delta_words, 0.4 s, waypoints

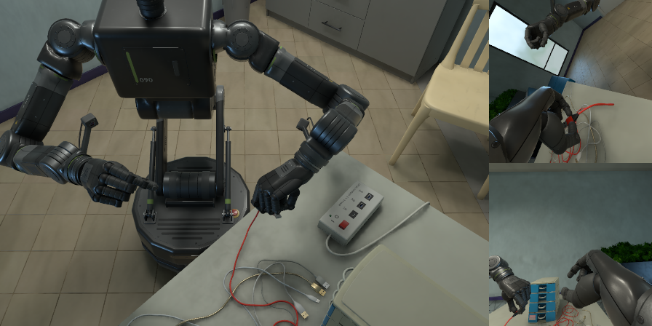R -179 559 426, 94 29 -16, 14 -77 -63, 11, tips 15 28 124, 15 65 126, 7 44 74, -10 40 66, -22 39 60. L 64 680 442, -4 94 -34, 96 13 23, 6, tips 18 -29 107, 18 -56 109, 6 -44 65, -10 -42 57, -22 -42 52. Camera 826, 0 76 65, 100 0 0

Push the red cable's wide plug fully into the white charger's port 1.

R right 22 down 49 away 20 tipnear 25 ccw 9 tipright 2 open 1t500500500i499500499m500500500l500500499 L left 48 up 8 away 20 tipnear 4 cw 24 close 6t500498498i501505497m500501500r500501500l500500500
